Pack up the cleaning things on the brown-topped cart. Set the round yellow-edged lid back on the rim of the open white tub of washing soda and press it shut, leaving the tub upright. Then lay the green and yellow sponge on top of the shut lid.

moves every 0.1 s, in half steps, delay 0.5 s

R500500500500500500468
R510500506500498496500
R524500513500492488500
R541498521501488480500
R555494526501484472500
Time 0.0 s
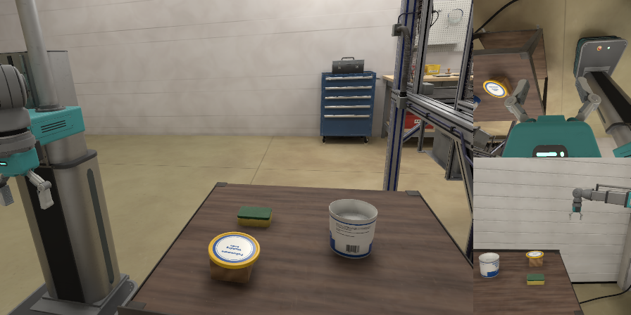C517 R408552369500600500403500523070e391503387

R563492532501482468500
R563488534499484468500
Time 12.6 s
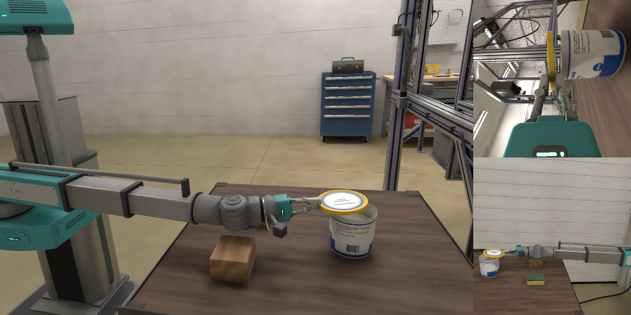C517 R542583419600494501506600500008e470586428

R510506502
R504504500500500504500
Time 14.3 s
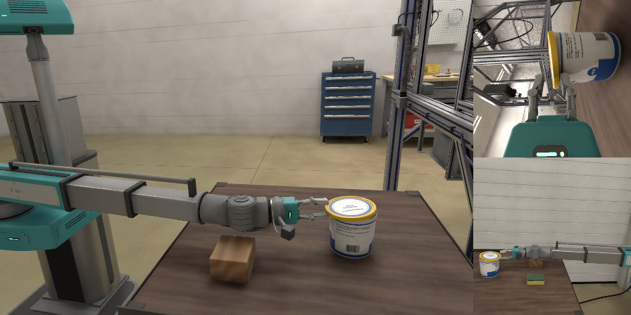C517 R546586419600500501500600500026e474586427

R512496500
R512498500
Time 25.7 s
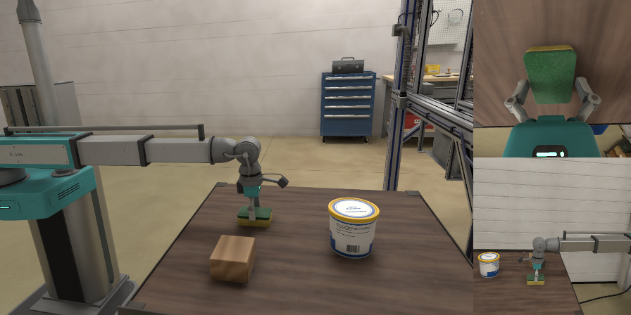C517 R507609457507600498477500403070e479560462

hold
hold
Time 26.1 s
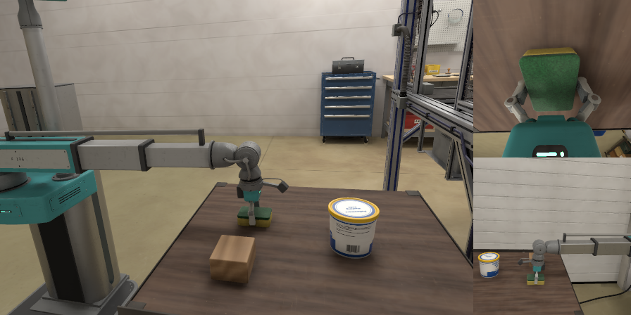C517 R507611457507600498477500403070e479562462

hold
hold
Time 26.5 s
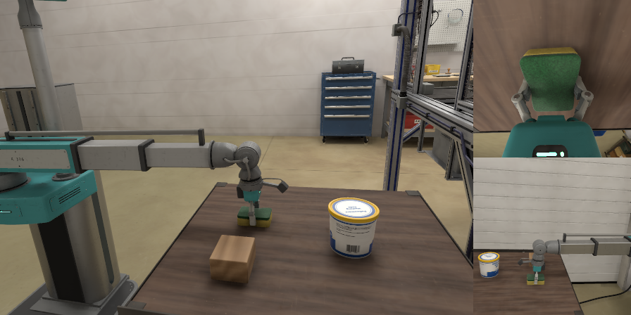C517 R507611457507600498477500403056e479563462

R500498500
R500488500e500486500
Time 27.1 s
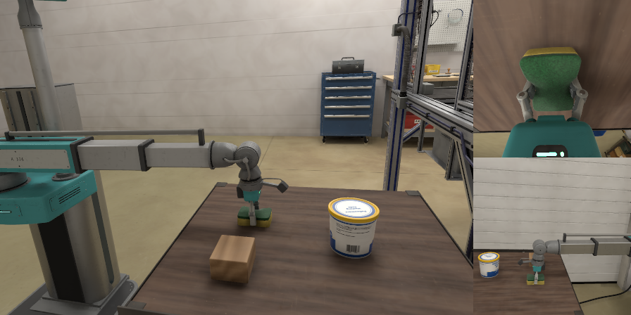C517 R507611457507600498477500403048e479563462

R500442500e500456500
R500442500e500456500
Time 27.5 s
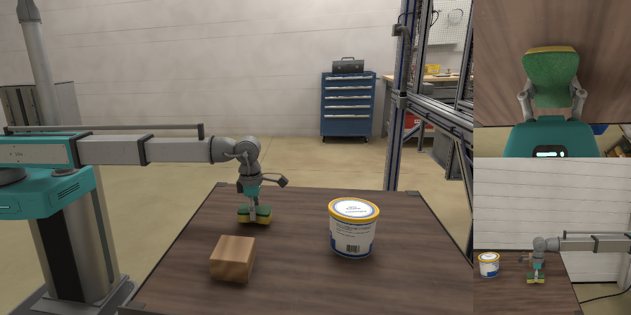C517 R507606457507600498477500403047e479557462

R500442500e500456498
R500442500e500456498
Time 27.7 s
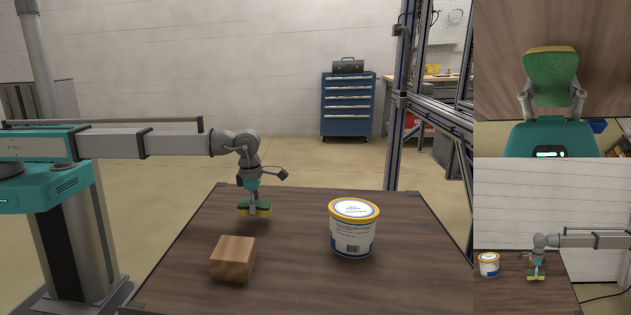C517 R507601457507600498477500403047e479552462

R500444500e500456498
R500450500e500456498
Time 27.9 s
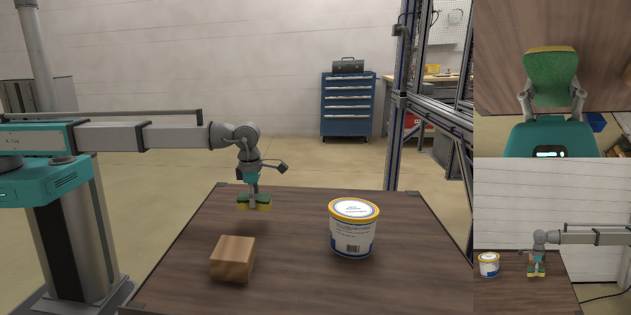C517 R507596457507600498477500403047e479547462

R500464500e502464498
hold
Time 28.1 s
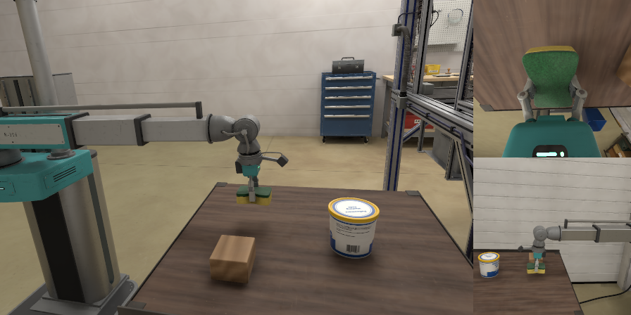C517 R507591457507600498477500403047e479542462

R500498500
hold
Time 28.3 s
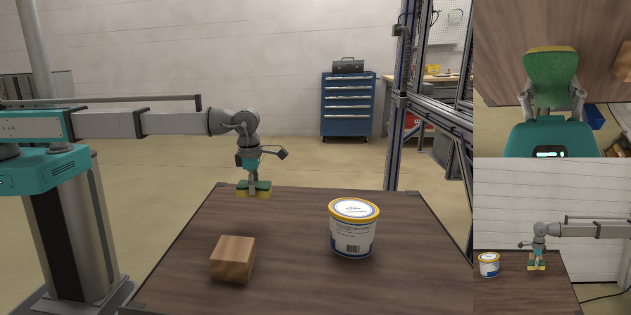C517 R507586457507600498477500403047e479537462

hold
hold
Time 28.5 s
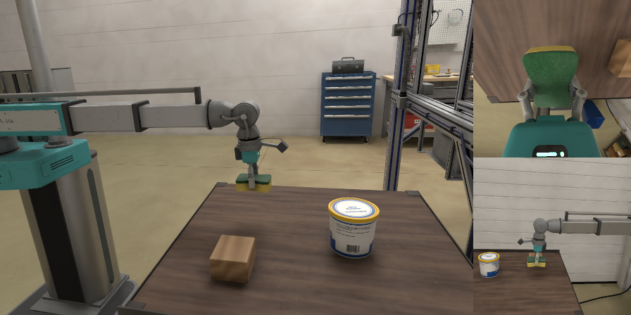C517 R507581457507600498477500403047e479532462

R524498487
R549498472
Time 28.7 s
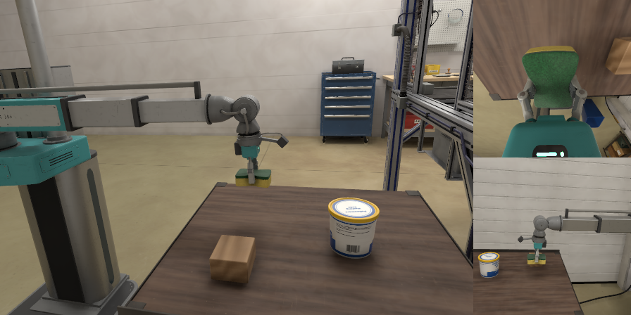C517 R507579457507600498477500403047e479530462

R573500460
R583500451500502500500
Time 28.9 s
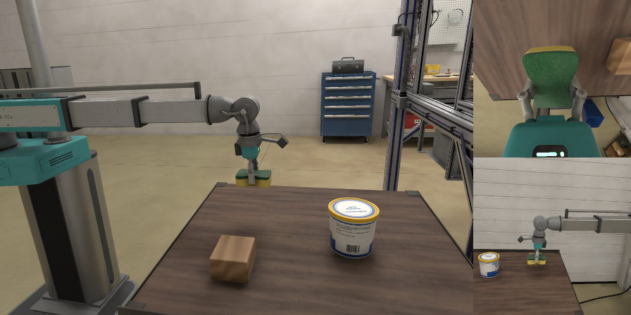C517 R507579457507600498477500403047e479530462

R588500447
R588500447500502500500
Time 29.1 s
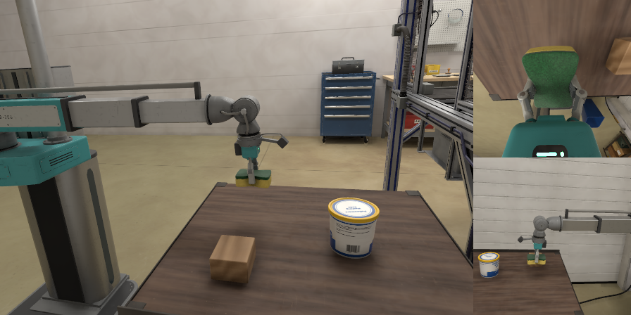C517 R508579457507600498477500403047e479530462

R586500447
R584500445500502500500
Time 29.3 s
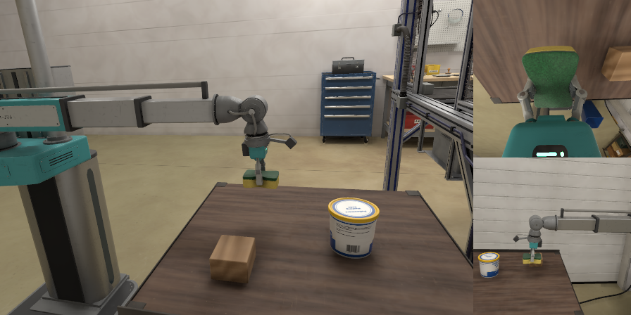C517 R514579453507600498477500403047e484530460

R584500443
R584500443
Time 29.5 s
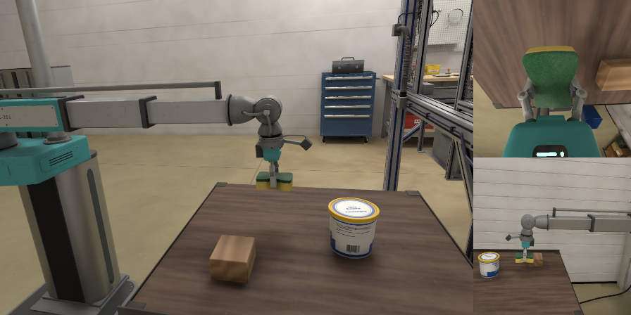C517 R524579448507600498476500403047e493530455

R584500441500502498500
R580500440
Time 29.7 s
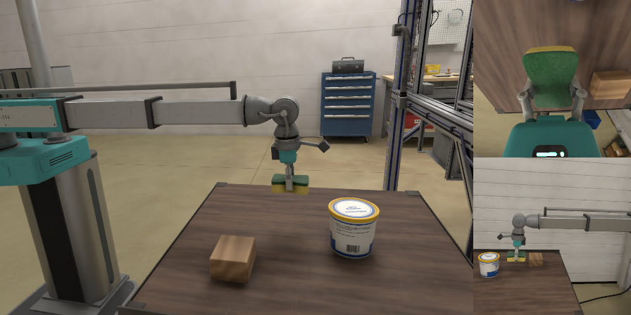C517 R533579442506600498476500403047e503530449

R565500450
R547500467
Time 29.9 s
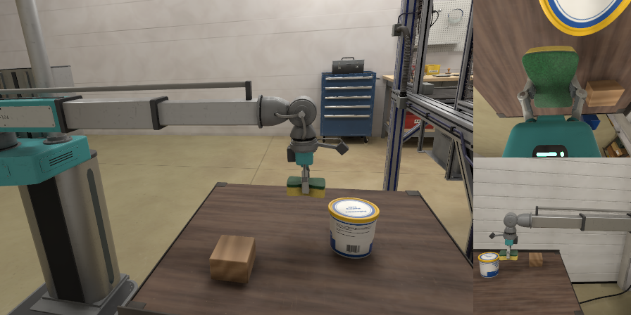C517 R542579436506600498475500403047e513530444

R524500483
R506500494500502500500
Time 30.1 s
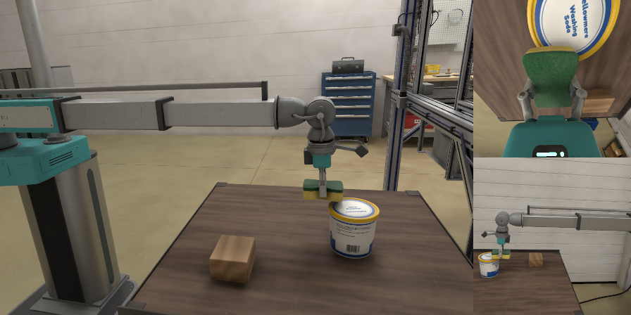C517 R552579430506600498475500403047e522530438

hold
hold
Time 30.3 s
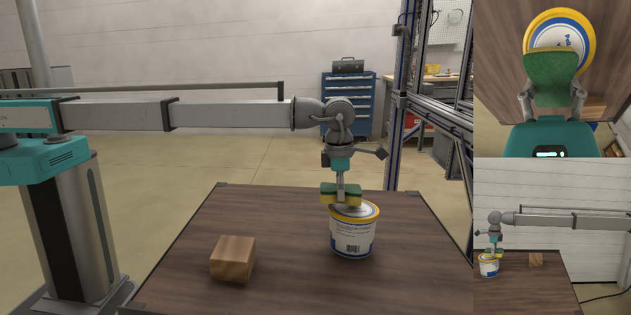C517 R560579423507600499474500403047e531530432

hold
R500506500
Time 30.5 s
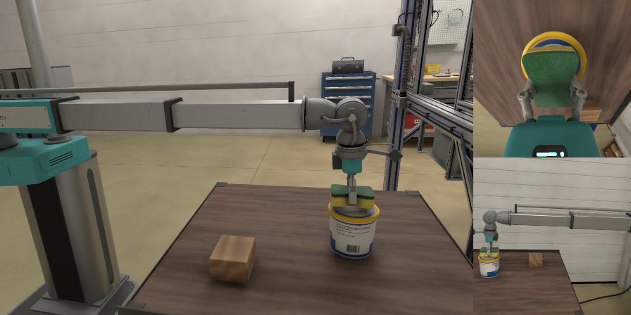C517 R565579420507600499474500403047e536530428

R500514500e500514500
R500516500
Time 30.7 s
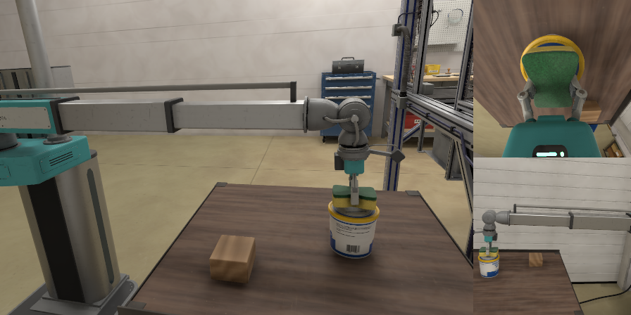C517 R565579420507600499473500404047e537530427

hold
hold
R500498500500500500523
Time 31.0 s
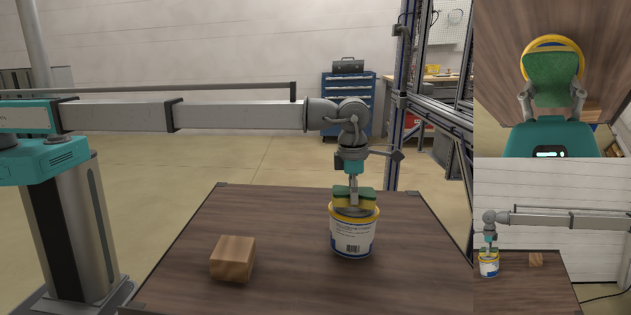C517 R565579420507600499473500404047e537530427

hold
hold
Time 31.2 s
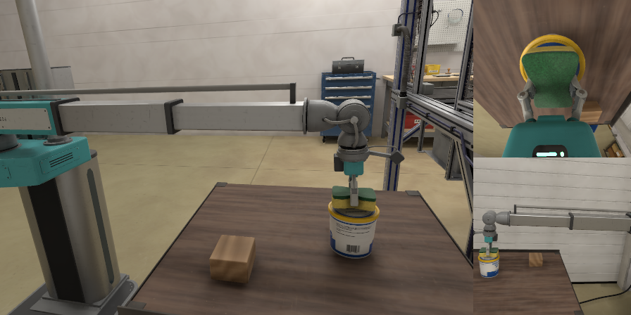C517 R565580420507600499473500404047e537532427

hold
hold
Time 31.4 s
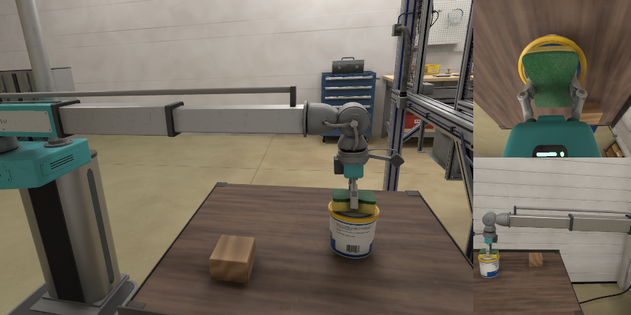C517 R565581420507600499473500404047e537533427

hold
hold
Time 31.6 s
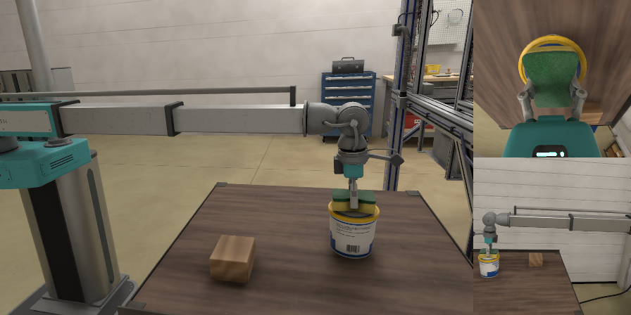C517 R565581420507600499473500404048e537533427

R500500500
hold
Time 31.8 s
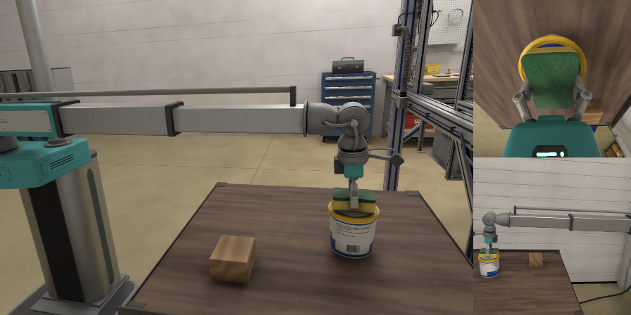C517 R565581420507600498473500404060e537533427

hold
R500498500
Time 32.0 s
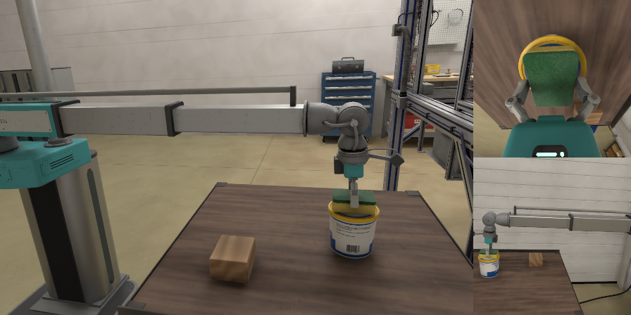C517 R565581420507600499473500404070e537533427

R500490500e500490500
R500474500e500474500
R500458500e500462500
R500446500e500456500
R500440500e498456502
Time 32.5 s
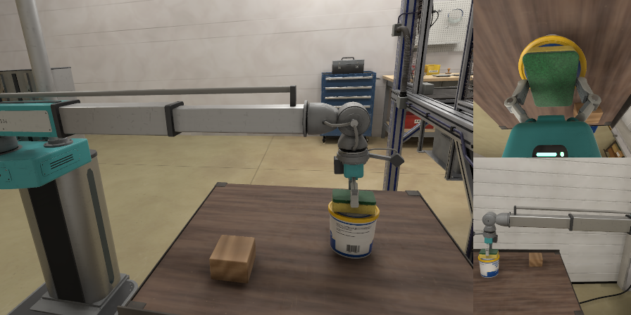C517 R565581420507600499473500404070e537533427

R500442500e498456500
R500444500e500456500
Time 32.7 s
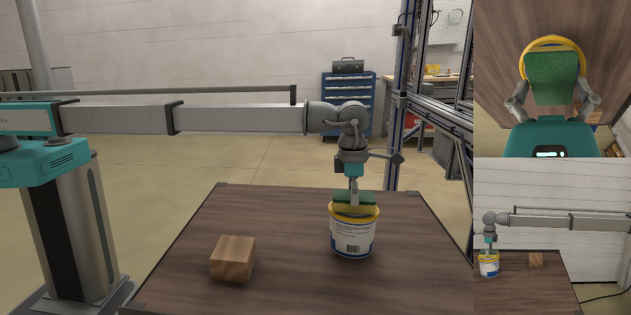C517 R565580420507600499473500404070e537532427

R500448500e500456500
R500462500e500462500
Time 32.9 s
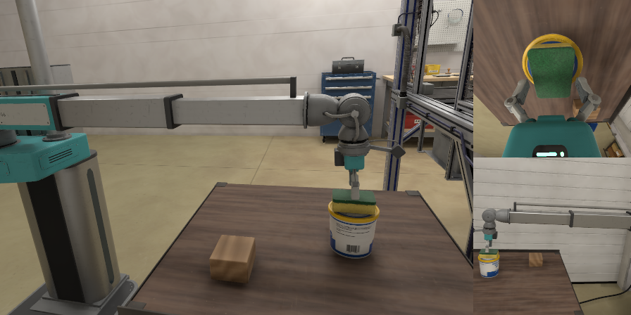C517 R565575420507600498473500404070e537528427

R498480500
hold
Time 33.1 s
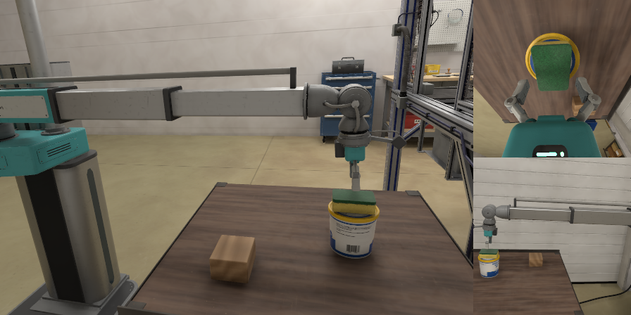C517 R565570420507600498473500404070e537523427

R500502500
hold
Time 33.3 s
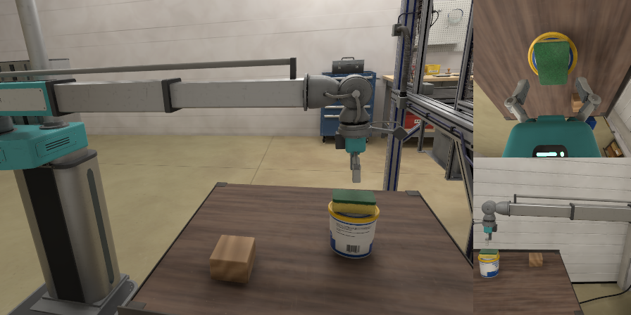C517 R565565420507600498473500404070e537518427

hold
hold
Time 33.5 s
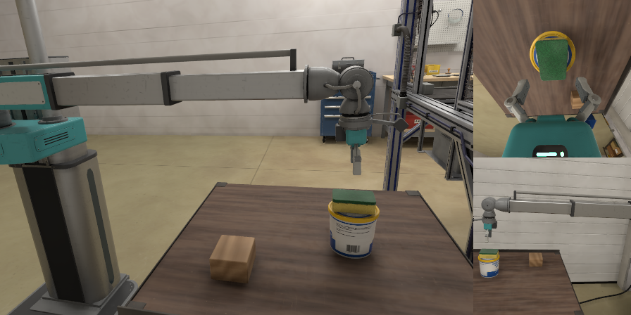C517 R565561420507600499473500404070e537513427

hold
hold
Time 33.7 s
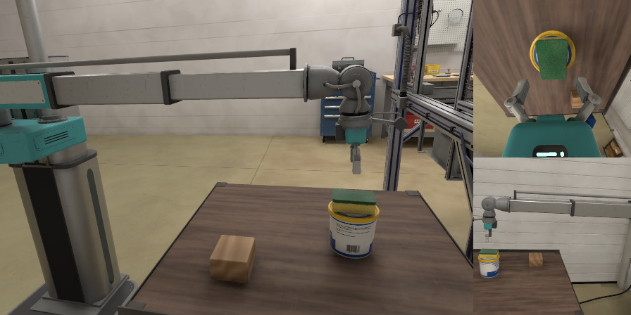C517 R565561420507600499473500404070e537512427

hold
hold
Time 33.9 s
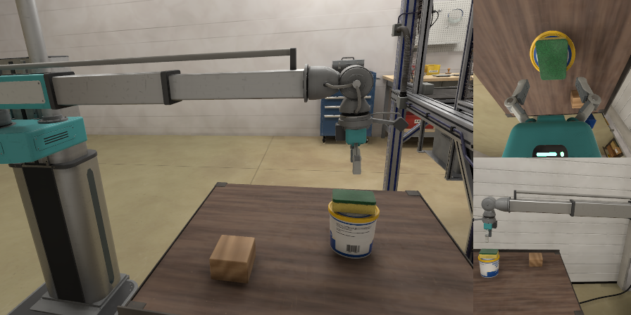C517 R565561420507600499473500404070e537513427

hold
hold
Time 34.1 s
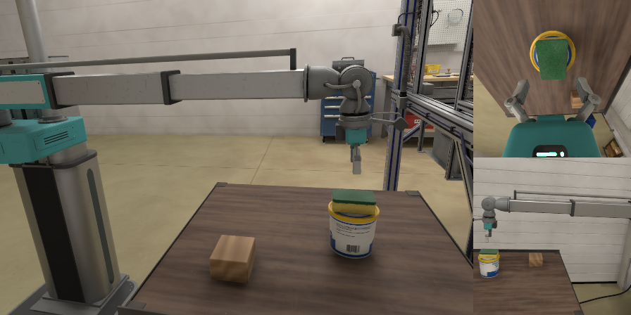C517 R565561420507600499473500404070e537513427

hold
hold
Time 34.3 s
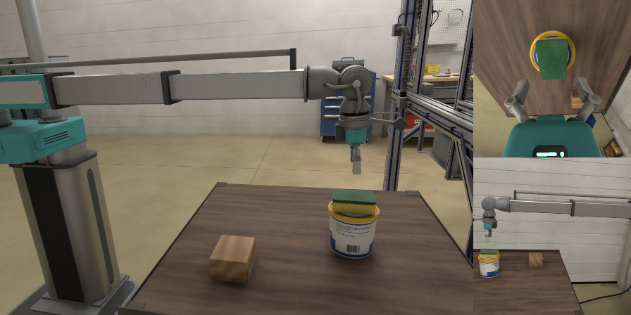C517 R565561420507600499473500404070e537513427

hold
hold
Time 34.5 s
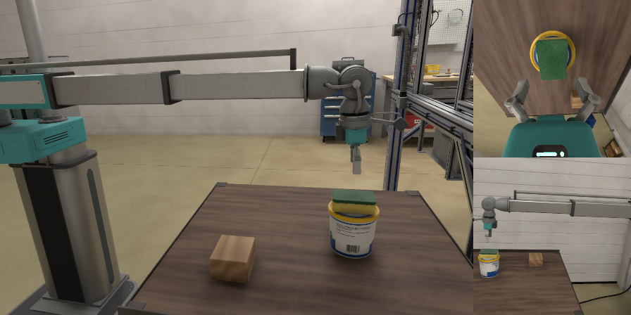C517 R565561420507600499473500404070e537513427

done
